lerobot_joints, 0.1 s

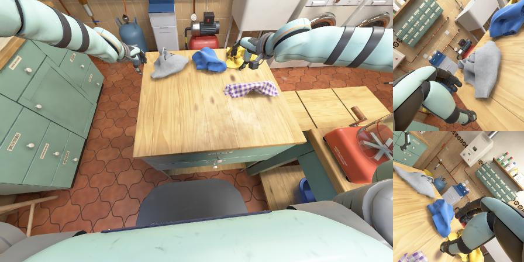R joints 89 79 -82 113 60 -43 72, 588 -213 1000, 29 10 -95, 90 32 31, 49, tips 13 8 105, 18 70 106, 4 71 105. L joints 121 39 -146 77 55 -6 101, 686 177 924, 15 -5 -99, -96 23 -16, 50, tips 12 -8 105, 18 -71 105, 4 -71 105. Torso joints 220. Base. Head -6 54. Camera 143 -8 1323, 45 -6 -89, -10 -100 1
{"right_j1.pos": 89.0, "right_j2.pos": 79.1, "right_j3.pos": -82.1, "right_j4.pos": 112.6, "right_j5.pos": 60.5, "right_j6.pos": -43.3, "right_j7.pos": 71.6, "right_grip.pos": 61, "right_thumb_x.pos": 12.6, "right_thumb_y.pos": 8.4, "right_thumb_z.pos": 104.9, "right_index_x.pos": 17.6, "right_index_y.pos": 70.1, "right_index_z.pos": 105.6, "right_middle_x.pos": 3.8, "right_middle_y.pos": 70.6, "right_middle_z.pos": 105.3, "left_j1.pos": 120.7, "left_j2.pos": 39.3, "left_j3.pos": -145.9, "left_j4.pos": 77.2, "left_j5.pos": 55.4, "left_j6.pos": -5.7, "left_j7.pos": 101.0, "left_grip.pos": 62, "left_thumb_x.pos": 12.4, "left_thumb_y.pos": -8.3, "left_thumb_z.pos": 104.6, "left_index_x.pos": 18.1, "left_index_y.pos": -70.6, "left_index_z.pos": 105.2, "left_middle_x.pos": 3.5, "left_middle_y.pos": -70.5, "left_middle_z.pos": 105.2, "t1.pos": 220.3, "forward.pos": 0.0, "left.pos": 0.0, "turn_left.pos": 0.0, "pan.pos": -5.7, "tilt.pos": 54.4}

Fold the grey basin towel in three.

{"right_j1.pos": 88.6, "right_j2.pos": 78.3, "right_j3.pos": -81.7, "right_j4.pos": 112.8, "right_j5.pos": 59.3, "right_j6.pos": -41.5, "right_j7.pos": 70.6, "right_grip.pos": 61, "right_thumb_x.pos": 12.7, "right_thumb_y.pos": 8.1, "right_thumb_z.pos": 104.9, "right_index_x.pos": 17.6, "right_index_y.pos": 70.4, "right_index_z.pos": 105.6, "right_middle_x.pos": 3.7, "right_middle_y.pos": 71.1, "right_middle_z.pos": 105.3, "left_j1.pos": 118.9, "left_j2.pos": 35.7, "left_j3.pos": -145.0, "left_j4.pos": 71.6, "left_j5.pos": 90.3, "left_j6.pos": -11.5, "left_j7.pos": 75.1, "left_grip.pos": 62, "left_thumb_x.pos": 12.5, "left_thumb_y.pos": -8.3, "left_thumb_z.pos": 104.6, "left_index_x.pos": 18.1, "left_index_y.pos": -70.8, "left_index_z.pos": 105.2, "left_middle_x.pos": 3.6, "left_middle_y.pos": -70.4, "left_middle_z.pos": 105.2, "t1.pos": 223.5, "forward.pos": 0.1, "left.pos": 0.0, "turn_left.pos": 0.0, "pan.pos": -5.7, "tilt.pos": 54.3}
